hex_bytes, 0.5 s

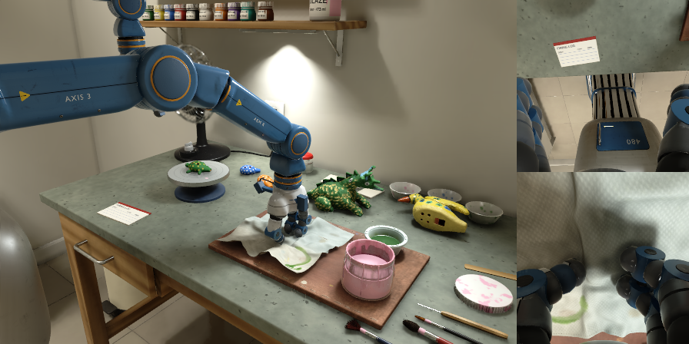R 60 458 782, 0 100 0, 67 -1 74, 27, tips 0 -26 114, 15 23 115, -15 24 115. L -280 193 915, 0 100 0, 78 0 -63, 115, tips 0 72 116, 15 -71 117, -15 -71 117. Camera 491, 0 37 93, 100 1 0

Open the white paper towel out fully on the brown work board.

80680180A800800800E7D8008228058007D48038007DC806800800800800800800000800800800800800800800800800
